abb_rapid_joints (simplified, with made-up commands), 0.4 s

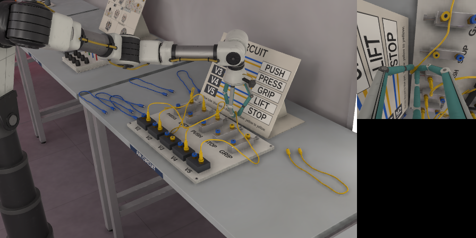R joints 60 6 83 72 130 92 -19, 566 -580 58, 12 7 -99, -55 84 0, 5, tips 0 -14 199, 6 5 197, -4 5 197. Torso joints 520. Base. Camera -910 -1111 902, 78 40 -48, 43 -90 -7
MoveAbsJ [60.0,6.1,82.6,72.0,129.6,92.3,-19.1], v10, fine, tool0;
g_MoveTo 5.4;
Set_thumb [0.0,-13.5,198.7];
Set_index [5.7,4.5,197.0];
Set_middle [-4.5,4.7,197.5];
Set_torso [519.6];
Set_base [0.0,0.0,0.0];

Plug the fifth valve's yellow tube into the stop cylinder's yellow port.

MoveAbsJ [60.5,6.1,82.1,72.5,129.1,93.2,-19.2], v30, fine, tool0;
g_MoveTo 12.3;
Set_thumb [1.0,9.5,189.7];
Set_index [-9.3,-11.5,188.0];
Set_middle [6.5,-12.4,189.5];
Set_base [0.0,0.1,0.0];
